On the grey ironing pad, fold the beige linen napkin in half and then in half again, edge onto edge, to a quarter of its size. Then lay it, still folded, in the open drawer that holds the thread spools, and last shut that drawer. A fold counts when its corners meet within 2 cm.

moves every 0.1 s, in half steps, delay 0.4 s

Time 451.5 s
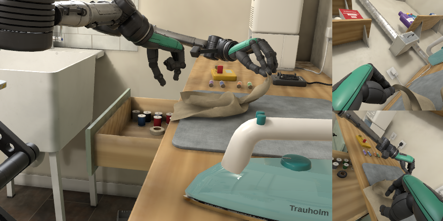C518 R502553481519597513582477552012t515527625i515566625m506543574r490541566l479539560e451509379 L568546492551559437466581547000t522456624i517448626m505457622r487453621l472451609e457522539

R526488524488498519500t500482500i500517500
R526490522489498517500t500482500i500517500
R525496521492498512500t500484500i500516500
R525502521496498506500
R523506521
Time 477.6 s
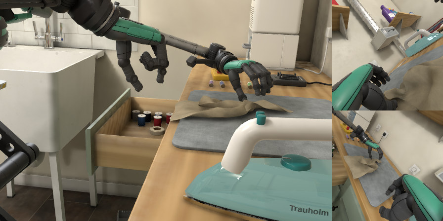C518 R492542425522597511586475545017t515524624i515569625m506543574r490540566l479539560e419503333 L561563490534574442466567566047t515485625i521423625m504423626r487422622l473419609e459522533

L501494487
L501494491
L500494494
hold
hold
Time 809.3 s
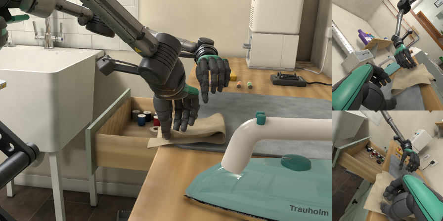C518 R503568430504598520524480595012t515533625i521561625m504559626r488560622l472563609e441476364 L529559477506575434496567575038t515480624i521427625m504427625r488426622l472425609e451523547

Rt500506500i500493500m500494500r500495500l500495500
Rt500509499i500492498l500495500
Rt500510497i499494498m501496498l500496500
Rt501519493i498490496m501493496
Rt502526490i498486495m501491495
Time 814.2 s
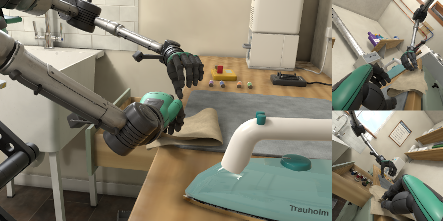C518 R497568428515575565519433572000t515537626i521551626m503550627r488547622l472549609e431500343 L511558480522568430484573566038t515480624i521427625m504427625r488426622l472425609e432522565

L461544476490472495500
L477548483492478495500
L488546490494484496500
L498528494
L499510498500496500500
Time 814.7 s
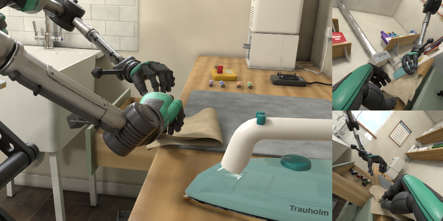C518 R497568428515575565519433572000t515537626i521551626m503550627r488547622l472549609e431500343 L497563474541559431472581552038t515480624i521427625m504427625r488426622l472425609e416521572

hold
hold
R501500502500502500500
R501500504500504500500
R501498504500506500500
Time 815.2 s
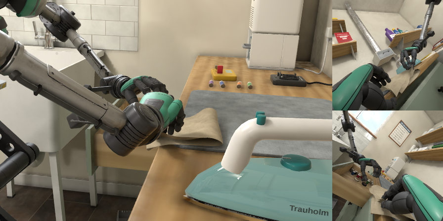C518 R497568428515575565519433572000t515537626i521551626m503550627r488547622l472549609e431500343 L494572472551555434468583545038t515480624i521427625m504427625r488426622l472425609e412529570

R501498502500506500500
R501500502
R501500504500504500500
R504498505499506498500
R501498504499506498500
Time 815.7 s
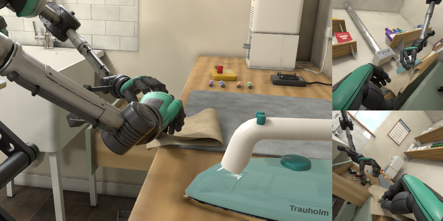C518 R497568428516575564521434572000t515537626i521551626m503550627r488547622l472549609e431501343 L494572472551555434468583545038t515480624i521427625m504427625r488426622l472425609e412529570

R501500502500504500500
R501500502500504500500
hold
hold
hold
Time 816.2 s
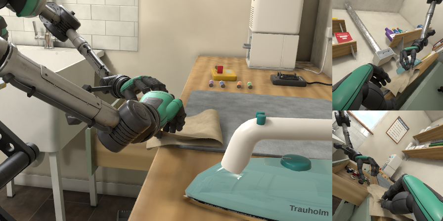C518 R498568429520575563523434571000t515537626i521551626m503550627r488547622l472549609e430501342 L494572472551555434468583545038t515480624i521427625m504427625r488426622l472425609e412529570

hold
R502498499500502500500
R503498501500506500500
R503498501500506500500
R501500502500506500500
R503500501500506500500
R503498501500506500500
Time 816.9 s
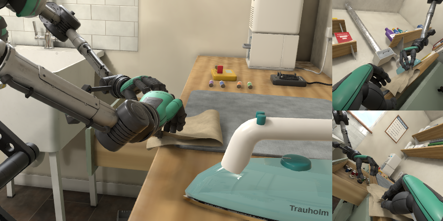C518 R499568429521575563525434571000t515537626i521551626m503550627r488547622l472549609e429502341 L494572472551555434468583545038t515480624i521427625m504427625r488426622l472425609e412529570

R502498499500506500500
R502498499500506500500
R503498501500506500500
R503498501502506499500
hold
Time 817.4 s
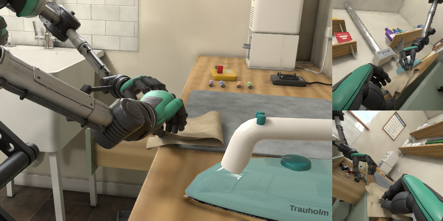C518 R499567430525575561529434569000t515537626i521551626m503550627r488547622l472549609e428503340 L494572472551555434468583545038t515480624i521427625m504427625r488426622l472425609e412529570

hold
hold
hold
R501496502t502524491i499489496m501493497r500501500l500501500
R501494504t501510495i500502500m501503498r499508500l499507501
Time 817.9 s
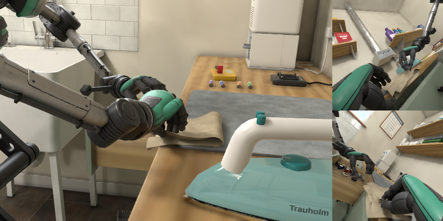C518 R500567430527575561532433567000t515537626i521551626m503550627r488547622l472549609e427504339 L494572472551555434468583545038t515480624i521427625m504427625r488426622l472425609e412529570

R502492506t500495498i500512500m500516500r500516500l499517501
R502492506t500489499i499516501m500513500r500517500l500518500
R501492504t500486500i499517499m500513499l501511499
R501494504t500492500i500508499m500506499r500506500l501506499
R501494504i500501499m500503500
R501490504
R499478498
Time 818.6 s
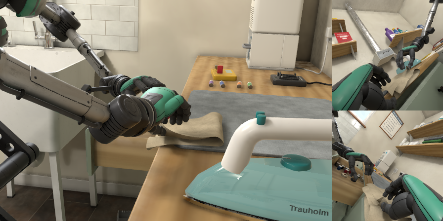C518 R500566431527575561532433567017t515531624i521563627m504563626r487564622l472567610e427503339 L494572472551555434468583545038t515480624i521427625m504427625r488426622l472425609e412529570

R495468487498500501500
R490470467494500502500
R485476450493500503500
R485482442491500504500
R483486442491500505500
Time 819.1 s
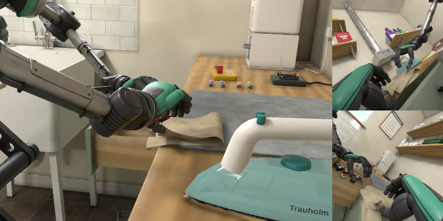C518 R501562431527575561532433567026t515526624i521567625m504568626r487568622l472570609e427502339 L494572472551555434468583545038t515480624i521427625m504427625r488426622l472425609e412529570

R484488446491500505500
R487488454493498505500
R492492473494498502500
hold
hold
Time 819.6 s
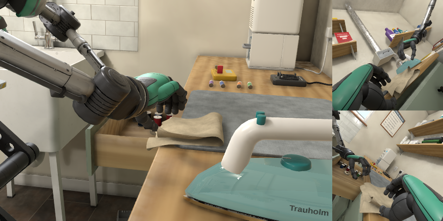C518 R497557418525579555534439572026t515526624i521567625m504568626r487568622l472570609e420493334 L494572472551555434468583545038t515480624i521427625m504427625r488426622l472425609e412529570

hold
hold
hold
hold
L499500498e509494501
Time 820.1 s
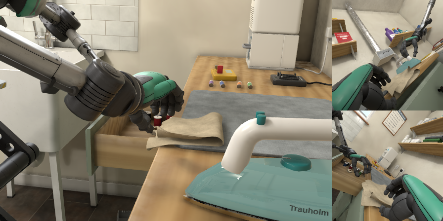C518 R495556413524581553534442574026t515526624i521567625m504568626r487568622l472570609e417489333 L494572472551555434468583545038t515480624i521427625m504427625r488426622l472425609e412529570

Le513488501
R499500498 L500494489499494498500t500496500i500503500m500503500r500503500l500503500
L497486463499482498500i500501500m500501500e487534488
L492480439497470499500t499500500r500501500l500501500e470572471
L490478429497464499500t500498500i500501500m500500501r500501500l500501500e452600452
R500498500 L493480430499464498500t501490498i500505499m500503499e436620426
L497482424499466498500t500498500i500501500m500501500e450616406
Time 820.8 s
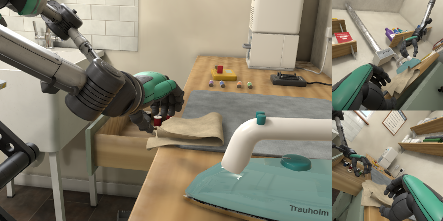C518 R495556413524581553534442574026t515526624i521567625m504568626r487568622l472570609e417489333 L494571471552555435468583545036t515479624i521428625m504428625r488427622l472425609e413528570

L503484416499466498500t500491498i500504499m500503499e481596398
L507488416500470500500t499505501i500499501m500500501e505576400
L507492423502474499500
L506492436502478499500
L503490450500484500500
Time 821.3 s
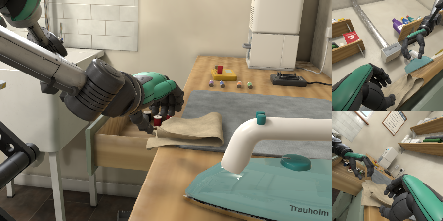C518 R495556413524581553535442574026t515526624i521567625m504568626r487568622l472570609e417489333 L492567453569553450458585532026t516471623i521431625m504430625r488429622l472428609e402553555

L500496472500492500500
hold
hold
hold
hold
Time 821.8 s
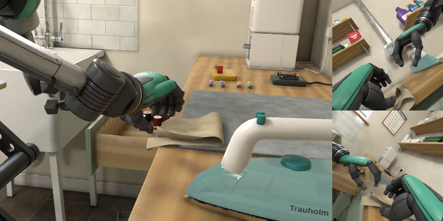C518 R495556413524581553535442574026t515526624i521567625m504568626r487568622l472570609e417489333 L494564436578552465453585523031t515476624i521430626m504430626r488429622l472428609e404568532

L504502494
L509504490
L514504491
L516504492
L519502495
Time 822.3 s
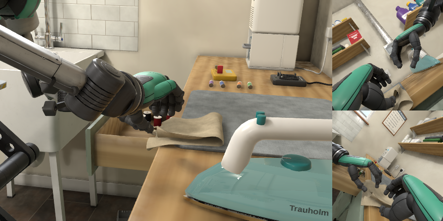C518 R495556413524581553535442574026t515526624i521567625m504568626r487568622l472570609e417489333 L494564434579552467453586522031t515476624i521430626m504430626r488429622l472428609e404569530

L519500495
L520498497
L521498499
L519496499
L517498500
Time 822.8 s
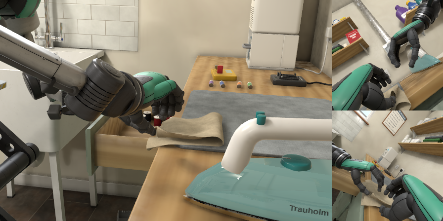C518 R495556413524581553535442574026t515526624i521567625m504568626r487568622l472570609e417489333 L498565432579552467453586522031t515476624i521430626m504430626r488429622l472428609e406569527

L513496500
L511496500
hold
hold
hold
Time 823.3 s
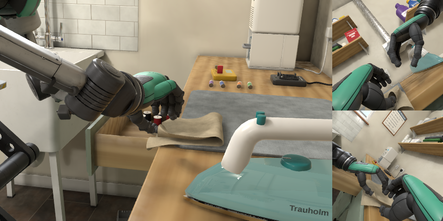C518 R495556413524581553535442574026t515526624i521567625m504568626r487568622l472570609e417489333 L503565431579552467453586522031t515476624i521430626m504430626r488429622l472428609e410569526

L498502501t500495500i500506500m500506500r500505500l500505500
L496504501
L496506501t500495500i500506500m500506500r500506500l500505500
L496504501t500496500i500506500m500506500r500505500l500506500
L496504501t500496500i500506500m500506500r500506500l500506500
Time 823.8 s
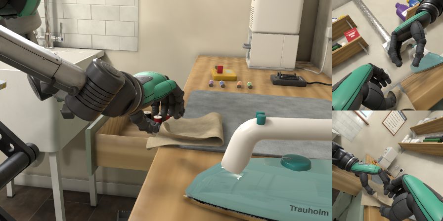C518 R495556413524581553535442574026t515526624i521567625m504568626r487568622l472570609e417489333 L505564431579552467453586522031t515476624i521431626m504430626r488430622l472428609e411569526

L496504501t500496500i500506500m500506500r500506500l500506500
L498506501t500496500i500506499m500506499r500506500l500506500
L499506503t500496500i500507499m500506499r500506500l500506500
L497504503t500496500i500506500m500506500r500506500l501506500
L496504501t500495500i500504500m500505500r500506500l501506500
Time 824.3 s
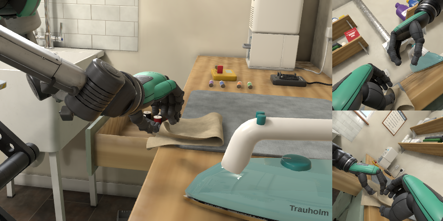C518 R495556413524581553535442574026t515526624i521567625m504568626r487568622l472570609e417489333 L504565432579552467453586522013t515468624i521441626m504441626r488439622l472438609e410569526

L496504501t500495500i500505499m500505500r500506500l500506500
L496504501t500494500i500505499m500505500r500505499l500505500
L498502501t500493499
Lt501490497i499506498m501504498
L500500500t502482494i498509496m501507496
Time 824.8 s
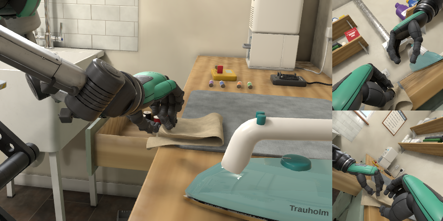C518 R495556413524581553535442574026t515526624i521567625m504568626r487568622l472570609e417489333 L503567432579552467453586522000t515464625i522448626m504449626r488449622l473447610e409569526

Lt502477491i498512495m501509495
hold
hold
hold
L497500499t502478492
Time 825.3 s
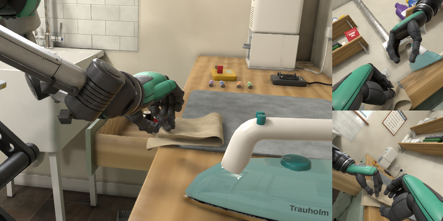C518 R495556413524581553535442574026t515526624i521567625m504568626r487568622l472570609e417489333 L503567432579552467453586522000t515463625i521450626m503450627r488453621l473451610e409569526

L497500497
L495498493
L495498491
L495498491
L493500492
L493500492
L493500492
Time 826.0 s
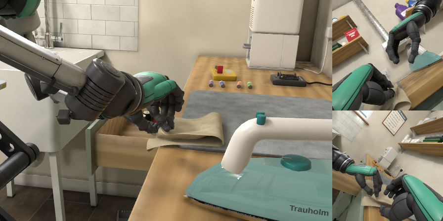C518 R495556413524581553535442574026t515526624i521567625m504568626r487568622l472570609e417489333 L502567431579552467453586522000t515462625i522450626m503450627r488453621l473451610e408569526

L495498493
hold
L499498498
hold
hold
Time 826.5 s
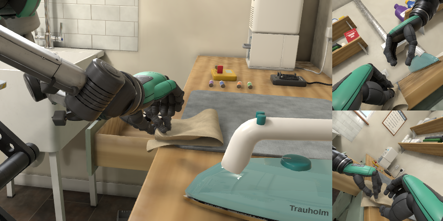C518 R495556413524581553535442574026t515526624i521567625m504568626r487568622l472570609e417489333 L501567429579552467453586522000t515462625i522450626m503450627r488453621l473451610e408570524

hold
L501500502
L502500506499500498500
L505500507
L507500508500502500500
L508498510500504500500
L509498512500504500500
L508500510500504500500
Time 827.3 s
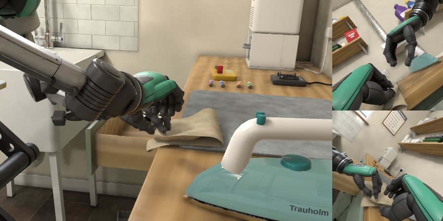C518 R495556413524581553535442574026t515526624i521567625m504568626r487568622l472570609e417489333 L501567429579551466453586521000t515462625i522450626m503450627r488453621l473451610e408570524

L506500511
L505500509500502500500
L505500507500502500500
L504500505
hold
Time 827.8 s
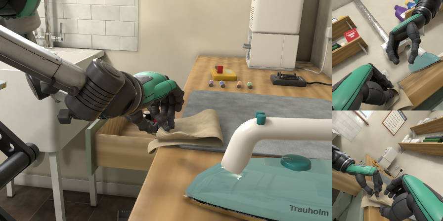C518 R495556413524581553535442574026t515526624i521567625m504568626r487568622l472570609e417489333 L503567431578551465454586523000t515462625i522450626m503450627r488453621l473451610e409569527

hold
hold
Rt504502500i500505501
Rt527515497i501519501m500512503r500505501
Rt546534485i503547493m500544502r498527502l497509500
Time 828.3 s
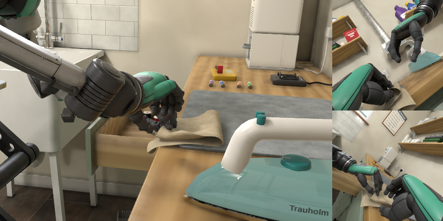C518 R495556413524581553535442574026t515526624i521567625m504568626r487568622l472570609e417489333 L504567433578551463454586523000t515462625i522450626m503450627r488453621l473451610e410568529

Rt545550469i505564475m500562492r496555493l492526495
Rt519557458m501566474r496564478l490541485
Rt495546463i502524483r498542478l492537481
Rt486527480i501509491
Rt491509495i499501500m500503497r500504496
Rt497494506i494479517m499478515r500492506l500500499
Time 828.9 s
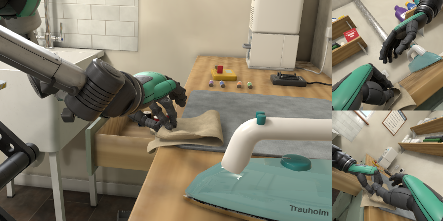C518 R495556413524581553535442574042t569567603i525627612m503622624r484612621l466589607e417489333 L504567433578551463454586523000t515462625i522450626m503450627r488453621l473451610e410568529

Rt495479512i491445529m499430519r502455519l502482510
Rt484466511i492421521m501402485r505413500l510441510
Rt469460502i497436507m503424456r506416461l515426480
Rt464456496i501465498m502467458r505452447l512447460
Rt468458495i500488498l509481466
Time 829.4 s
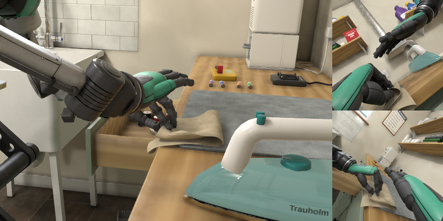C518 R495556413524581553535442574019t560597580i522627613m504636616r483634608l461617591e417489333 L504567433578551463454586523000t515462625i522450626m503450627r488453621l473451610e410568529

Rt472459492
Rt473458490i499493498m500500496r500500497l501500494
R518492508496498501500t473458490m500500496
R550482524489492504500i498497499
R578472541483486506500t489468495i498498499
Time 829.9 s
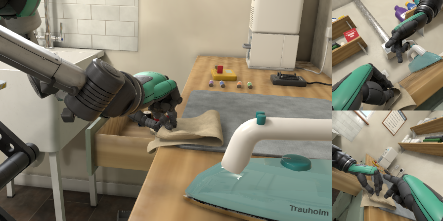C518 R495556413524581553535442574000t552587591i515561628m506544579r490540569l477539566e417489333 L504567433578551463454586523000t515462625i522450626m503450627r488453621l473451610e410568529

R592468551480482510500t495488500i497503501m500500499
R592470562478482508500t495489500i496509503
R582478576477484507500t495489500i495511503
R562494592479486506500t495489501i495512503
R543510603481490505500t494488501i495513502
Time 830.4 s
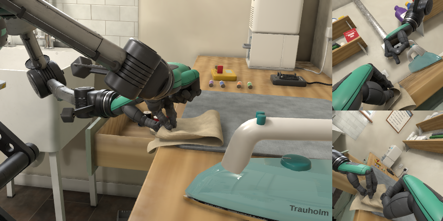C518 R504554417519585549532448579000t531555582i518540622m506544575r490540567l478539560e426484341 L504567433578551463454586523000t515462625i522450626m503450627r488453621l473451610e410568529

R530520608482492503500t496489502i494514504
R522524605484492502500i494515502
R521526595485492501500t496489503i494516501
R518530581486494503500t496490502i494513500
R511536558490496502500t498495500i495506499
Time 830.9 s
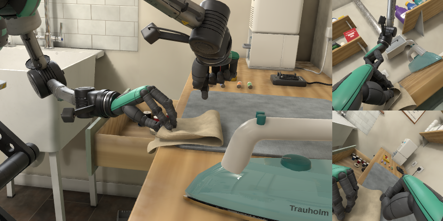C518 R523551439506595531522468592000t532553581i519537620m506544574r490540567l478539560e446479372 L504567433578551463454586523000t515462625i522450626m503450627r488453621l473451610e410568529

R504546528t498498499i496501499
R500542506t497500498
hold
R499504498t498501499
Rt498501499
